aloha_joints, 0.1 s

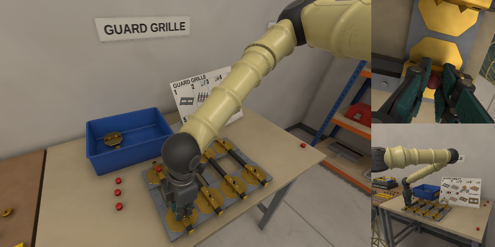R joints 93 68 53 131 67 64 18, 477 -310 57, -1 1 -100, -76 65 2, 16. Torso joints 755. Base. Camera 374 -73 555, 30 -75 -58, -92 -38 1
[1.626, 1.194, 0.917, 2.293, 1.175, 1.110, 0.321, 0.15, 0.755, 0.000, 0.000, 0.000]

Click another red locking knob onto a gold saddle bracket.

[1.626, 1.195, 0.917, 2.292, 1.176, 1.109, 0.319, 0.29, 0.755, 0.000, 0.000, 0.000]
